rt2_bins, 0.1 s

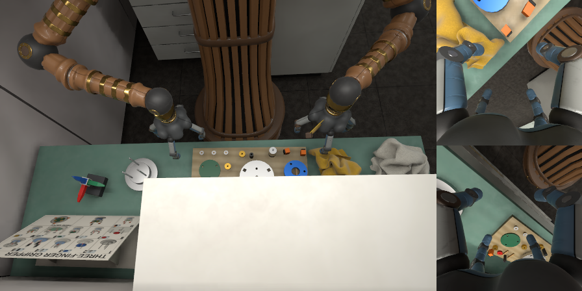R 453 -211 107, 0 0 -100, 9 100 0, 146, tips 0 -85 179, 81 0 179, 0 81 179, -81 0 179. L 446 324 112, -1 0 -100, -2 -100 0, 146, tips 0 85 180, 81 0 179, 0 -81 179, -81 0 179. Base. Camera 861 50 1125, -33 -10 -94, -1 99 -10

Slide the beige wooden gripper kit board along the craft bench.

0 127 130 120 127 128 131 59 128 128 128 128 128 128 128 128 128 128 128 128 130 125 119 128 128 128 60 128 128 128 128 128 128 128 128 128 128 128 128 128 128 128
